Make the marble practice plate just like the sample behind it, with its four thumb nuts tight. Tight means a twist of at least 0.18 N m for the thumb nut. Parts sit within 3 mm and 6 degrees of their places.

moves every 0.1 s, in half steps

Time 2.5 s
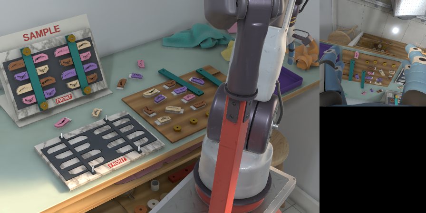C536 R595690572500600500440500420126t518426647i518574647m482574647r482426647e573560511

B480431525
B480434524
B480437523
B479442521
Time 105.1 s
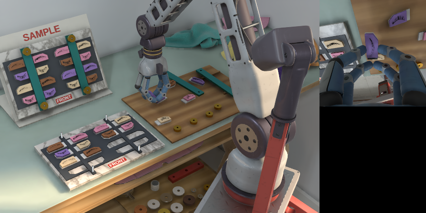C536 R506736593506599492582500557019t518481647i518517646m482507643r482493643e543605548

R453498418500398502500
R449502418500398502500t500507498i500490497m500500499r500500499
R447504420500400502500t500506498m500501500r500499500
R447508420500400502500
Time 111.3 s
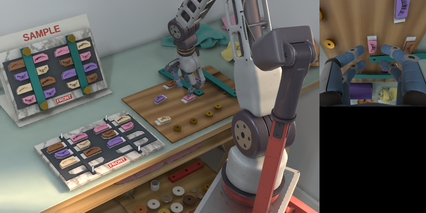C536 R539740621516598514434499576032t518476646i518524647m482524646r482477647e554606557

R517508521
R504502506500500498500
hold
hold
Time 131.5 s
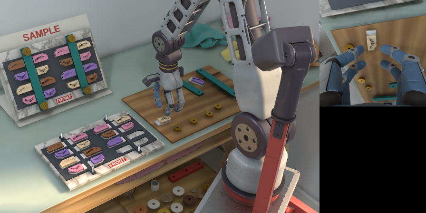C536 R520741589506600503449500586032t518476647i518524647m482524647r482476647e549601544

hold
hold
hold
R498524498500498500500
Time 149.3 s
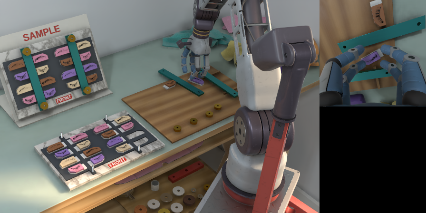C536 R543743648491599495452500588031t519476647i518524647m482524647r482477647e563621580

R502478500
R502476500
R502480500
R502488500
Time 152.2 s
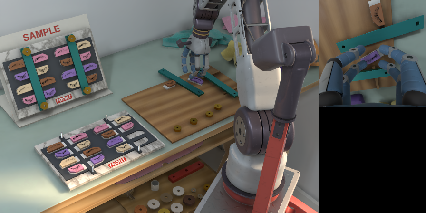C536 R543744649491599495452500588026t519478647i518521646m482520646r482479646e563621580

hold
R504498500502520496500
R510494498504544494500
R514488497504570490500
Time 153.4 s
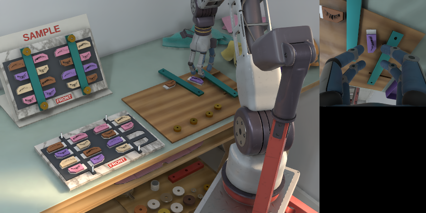C536 R551741649506600496553500585032t519476647i518524647m482524647r482476647e562619579

hold
hold
R504524496500498500500t500502500i500499500m500499500r500501500
R508548492
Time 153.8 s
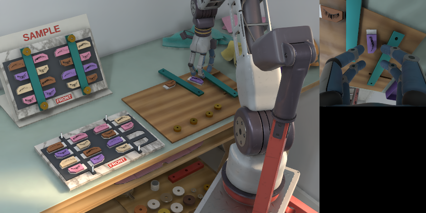C536 R551744648506600496552500585031t519477647i518523647m482524647r482477647e562620579

R508554490500498500500
R506540494t500503500i500498500m500498500r500502500
R502524498t500506500i500495500m500495500r500505500
R500522498i500495500m500497501r500505500
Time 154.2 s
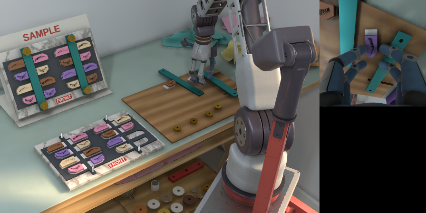C536 R552749648507600497552499586022t519482647i518520647m482518644r482480647e562622582

Ri500495500r500505500
Ri500499500m500500502
Rt500505498i500495498m500498499r500504498
Rt500508497i500490496m500493497r500508497
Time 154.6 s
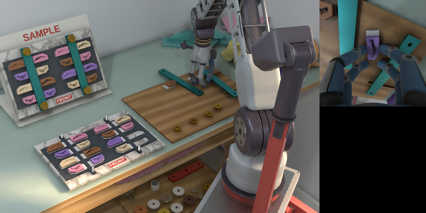C536 R552751647506600496552500586020t519483647i518519647m482516646r482485646e562623582

Rt500509497i500488496m500492497r500509497
R500492500500496500500t500509497i500488496r500507497
R498474500500488500500
R490454488500476498500t500508497i500489497r500501500
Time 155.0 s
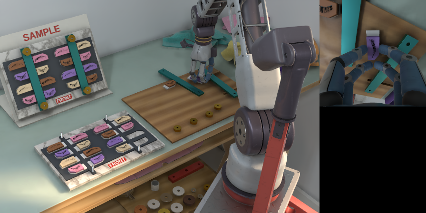C536 R552748647506600497547500588019t519484647i518519646m482509643r482493643e562622581

R479440471498466498500t500506497i500491497m500502500r500498501
R462440443498460498500t500506498i500492498m500503501r500497502
R447452414500458498500t500505499i500493498m500504502r500496502
R434470392500458498500t500507498i500490497m500500501r500499500
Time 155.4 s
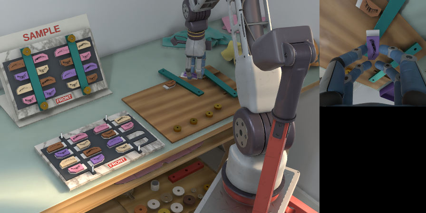C536 R543738634509600499521499598020t519483647i518519647m482512645r482490645e559613570

R426482387498458498500i500489496m500498499r500501499
R424490387498458498500t500506498i500492498m500500499r500500499
R424496387498456498500t500504498i500494498m500503501r500497501
R428502385500458498500i500495499m500505502r500496502
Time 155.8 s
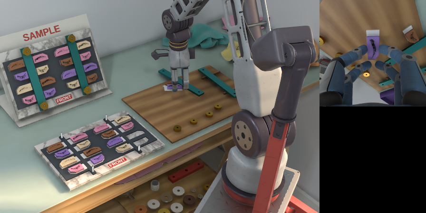C536 R528736611511599501491500600020t519483647i518519647m482513644r482489644e553605555

R426502385500458498500i500494498m500503501r500497501
R426502385500458498500t500507498i500490497m500498499r500502499
R424504391498458498500t500508498i500487496m500494498r500506498
R424510393498458500500t500508497m500494498r500506498
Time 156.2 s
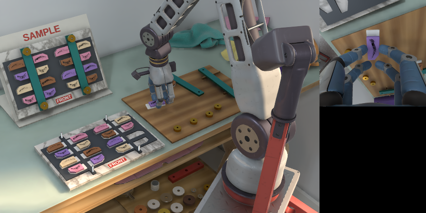C536 R514737591512599505466500594019t519484647i518519647m482512644r482490644e547601543

R426512393498458500500t500509497i500487496
R436518402500462500500t500507497i500490496m500501500r500499500
R451522424500470500500t500506498i500492497m500504501r500496501
R470520453498480500500t500504499i500494498m500505502r500495502
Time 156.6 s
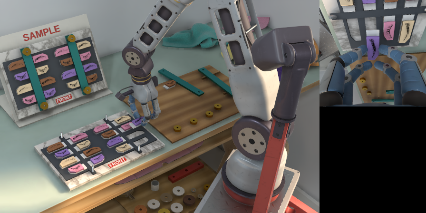C536 R500740571511599508441500581020t519483647i518519646m482511644r482490644e540601534

R485510479m500505502r500495502
Rt500506498i500492498m500501501r500499501
hold
Ri500493498
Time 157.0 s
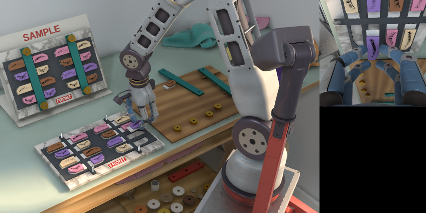C536 R499741569510599508439500579020t519483647i518519647m482514645r482488645e538602534

R500502500t500505498i500494498m500501500r500499500
R502516502502500502500t500504499i500495499r500498501
R504532502502498504500t500503499m500503501r500497501
R502536500502498504500t500504499m500501500r500499500
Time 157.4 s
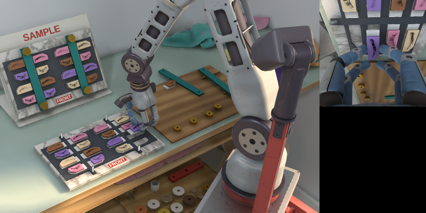C536 R500745570509599508438499579020t519483647i518520647m482515646r482486646e537603535

R500528498i500494498
R496516496
R496508496m500501500
R494504496
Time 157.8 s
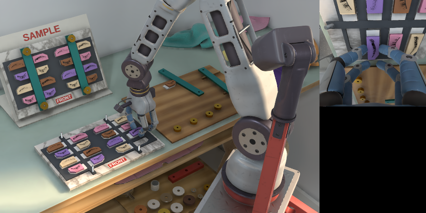C536 R499748569508599509438498579020t519483647i518520647m482515645r482487645e534604537

R494502498t500503499i500496499
Rt500501500i500499500m500499500
Rt500499500i500501500
Rm500501500r500499500
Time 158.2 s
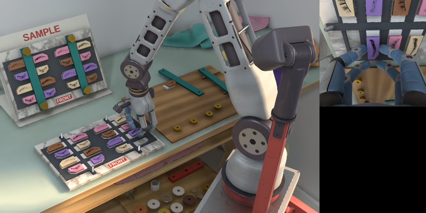C536 R498748569508599509438498579023t519482648i518521647m482515645r482487645e533605537

Rt500499500i500501500r500498500
Rt500499500i500501500m500502500r500498500
Rt500497500i500503500m500504500r500496500
Rt500496500i500504500r500496500
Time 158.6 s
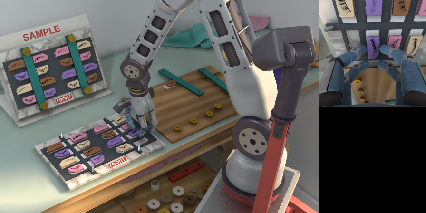C536 R498748569508599509438498579027t519480648i518523647m482518645r482484645e533605537

Ri500502500r500496501
Rt500498499i500500499m500502501r500496501
R500500498502500502500
R500498498510500510500i500499500
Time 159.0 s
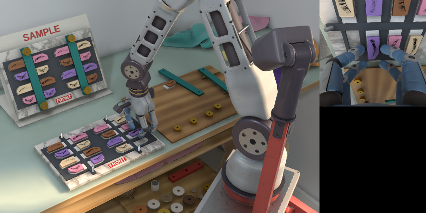C536 R498748569507599510438496579030t519477647i518523646m482521646r482480646e533605536

R502496498517498517500t500501500i500499500m500501500
R500496500513498514500m500501500r500499500
R494498502
R490500508500500502500
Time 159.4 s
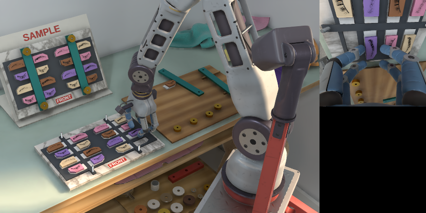C536 R498748569500599517438486578028t519478647i518523646m482522646r482479646e536603534

R492498510
R498494506
R504490500
R504490498
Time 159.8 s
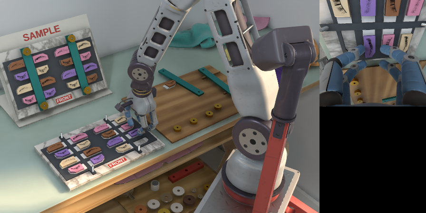C536 R497746570499599517438486578029t519478647i518523646m482522646r482479646e536602534

R502496500
hold
hold
R502484502500500498500t500498500i500501500m500502500r500497500
R504468510500500496500
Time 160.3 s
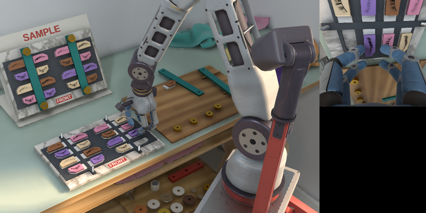C536 R498745570500599517438487578029t519478647i518523646m482522646r482478646e538602533

R509458528500498494500
R516462551500498492500i500501500
R529468581500498490500
R540476607502498490500
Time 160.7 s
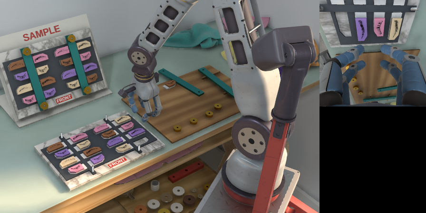C536 R501738580504599517437490577032t519476647i518524647m482524646r482476646e543600534

R545486620502498490500
R545490622502496490500
R543496622500496490500
R541500623502498490500
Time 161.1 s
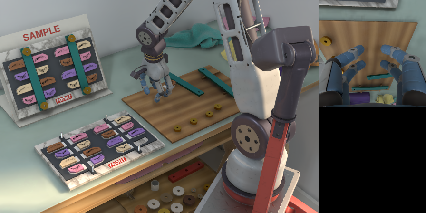C536 R511735604510598516434494575032t519476647i518524647m482524646r482476646e545603546

R541504621502498492500
R541506617502498492500
R543510616502498490500
R540516615504498490500
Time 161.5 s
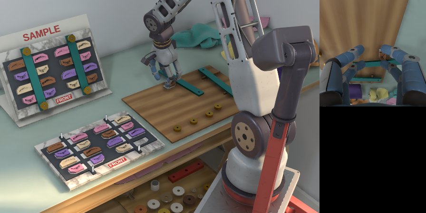C536 R519736628516597516433498575032t519476647i518524647m482524646r482476646e545610559

R534518597504498492500
R525520571
R511514538
R505506514502500498500
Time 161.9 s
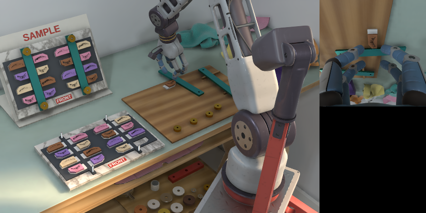C536 R525740643519597517433500574032t519476647i518524647m482524646r482476646e545616569

hold
hold
hold
R500524500500498500500
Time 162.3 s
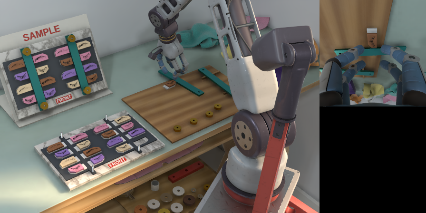C536 R525740643520596518433500574032t519476647i518524647m482524646r482476646e545617569

R500546500500496500500
R500554500
R502540500t500502500i500498500m500499500r500501500
R500526500t500506500i500495500m500496500r500504500
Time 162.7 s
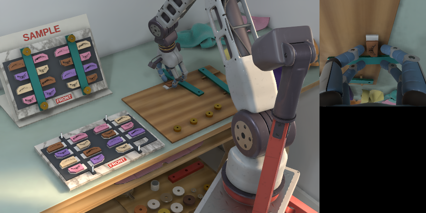C536 R525749643520596518431500573030t519477647i518523647m482523646r482476646e543621573

R500514500
R500506500t500505500i500495500m500496500r500504500
Ri500496500m500496500r500504500
Rt500501500i500499500r500504501
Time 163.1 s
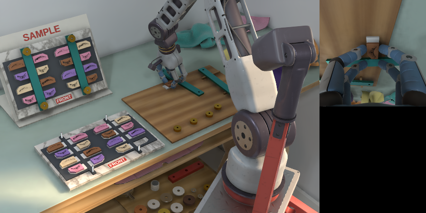C536 R525750643520596518431500573022t519482647i518520647m482519646r482480646e543621574

Rt500503499i500497499r500501500
Rt500507498i500491497m500494498r500505498
R500494500t500510496i500487495m500490496r500509496
R500480500
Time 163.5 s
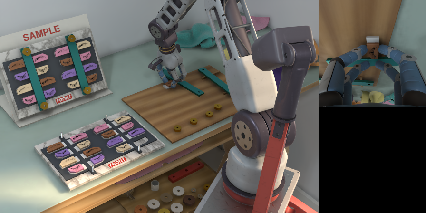C536 R525750643520596518431500573019t519483647i518519646m482511644r482488644e543621574

R498460488502502500500i500489497m500496499r500504499
R491446470502504498500t500505498i500492498m500503501r500498501
R480444441t500504499i500493498m500505502r500495502
R469456411500504498500
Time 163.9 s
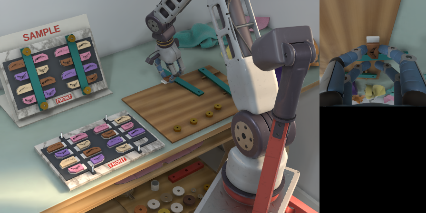C536 R522740635521596519433500574020t519483647i518519647m482512644r482487645e544615566

R468472387r500498501
R473484379500504498500i500493498
R477492377502504498500t500506498i500492498m500499500r500501500
R473496377502504498500t500507498i500491497m500498499r500502499
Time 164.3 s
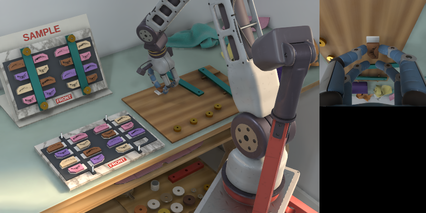C536 R517737611523595520435500576020t519483647i518519647m482513645r482486645e543607552

R469498379500504498500t500506499i500492498m500499500
R467500379t500506498i500491497m500499500
R467502377500504498500t500507498i500490497m500498500r500502500
R469502377m500499500r500501500
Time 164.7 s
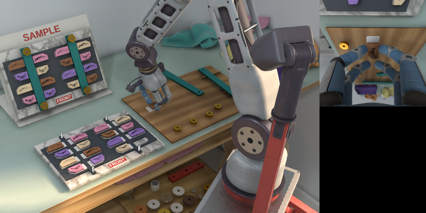C536 R510737586524595520437500577019t519483647i518519647m482511644r482488644e540602539

R469506379500504498500t500506498i500491497
R467514383500504500500t500505498i500493498m500502500r500498500
R470522397500504500500t500504499i500494499m500504501r500496501
R477520421498504500500t500503499i500495499m500504501r500496501
